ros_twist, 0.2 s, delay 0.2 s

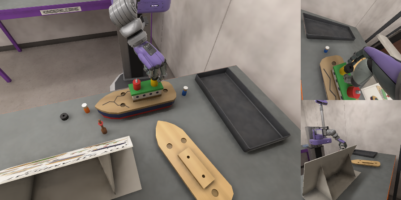R 670 15 168, -2 0 -100, 71 71 -1, 38, tips 15 21 122, 24 74 122, 6 74 123, -8 30 75, -18 31 68. Base. Camera 1102 -80 574, -61 11 -79, 17 99 1

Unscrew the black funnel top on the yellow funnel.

twist: {linear: {x: 0.001, y: 0.002, z: 0.001}, angular: {x: 0.00, y: 0.01, z: -2.01}}
gripper: {position: 0.038}
thumb: {thumb_x: 0.000, thumb_y: 0.000, thumb_z: 0.000}
index: {index_x: 0.000, index_y: 0.000, index_z: 0.000}
middle: {middle_x: 0.000, middle_y: 0.000, middle_z: 0.000}
ring: {ring_x: 0.000, ring_y: 0.000, ring_z: 0.000}
little: {little_x: 0.000, little_y: 0.000, little_z: 0.000}
cmd_vel: {linear: {x: 0.000, y: 0.000}, angular: {z: 0.00}}
